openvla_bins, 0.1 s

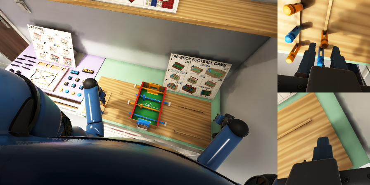R 479 162 740, 28 6 96, 83 49 -27, 0. L -266 63 886, 0 48 88, 96 24 -13, 32. Base. Camera 923, 0 -48 -88

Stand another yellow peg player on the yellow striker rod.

128 128 128 128 128 128 0 128 129 130 128 128 128 87 128 128 128
